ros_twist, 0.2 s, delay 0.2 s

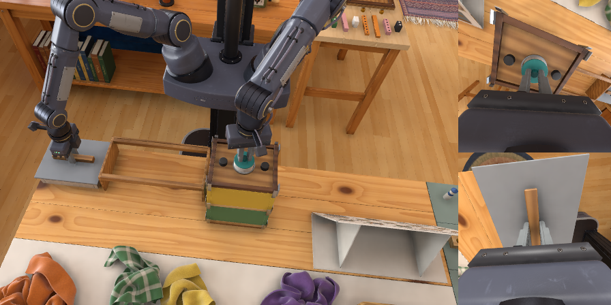R 407 -494 63, 0 0 -100, -100 0 0, 20. L 486 81 293, 1 0 -100, 25 -97 0, 15. Camera 1058 41 1122, -57 -1 -82, -9 99 6

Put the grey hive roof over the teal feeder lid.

right_twist: {linear: {x: 0.000, y: 0.022, z: 0.233}, angular: {x: 0.00, y: 0.00, z: 0.00}}
right_gripper: {position: 0.010}
left_twist: {linear: {x: -0.004, y: 0.004, z: 0.016}, angular: {x: -0.01, y: 0.02, z: 0.01}}
left_gripper: {position: 0.025}
